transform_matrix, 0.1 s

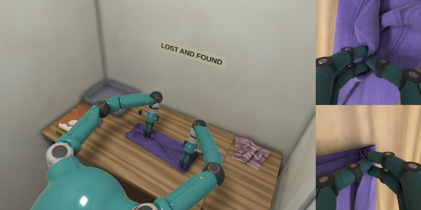R 530 -150 827, -46 0 -89, -89 0 46, 0, tips 0 -5 142, 12 7 145, -12 5 144. L 591 134 847, -29 -1 -96, 93 24 -28, 0, tips 0 4 141, 12 -8 144, -12 -6 144. Base. Camera -226 -474 1885, 65 43 -63, 58 -81 4
right matrix: 0.005 -0.885 -0.465 0.530 -1.000 -0.004 -0.003 -0.150 0.000 0.465 -0.885 0.827; gripper: 0.000; thumb: 0.000 -0.005 0.142; index: 0.012 0.007 0.145; middle: -0.012 0.005 0.144
left matrix: -0.235 0.928 -0.290 0.591 0.970 0.244 -0.006 0.134 0.065 -0.282 -0.957 0.847; gripper: 0.000; thumb: 0.000 0.004 0.141; index: 0.012 -0.008 0.144; middle: -0.012 -0.006 0.144
base: 0.000 0.000 0.000

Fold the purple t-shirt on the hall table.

right matrix: 0.005 -0.883 -0.470 0.530 -1.000 -0.001 -0.009 -0.150 0.007 0.470 -0.883 0.827; thumb: 0.000 0.016 0.129; index: 0.012 -0.012 0.135; middle: -0.012 -0.012 0.135
left matrix: -0.235 0.928 -0.289 0.591 0.970 0.244 -0.006 0.134 0.065 -0.281 -0.957 0.847; thumb: 0.000 -0.015 0.129; index: 0.012 0.011 0.135; middle: -0.012 0.010 0.136
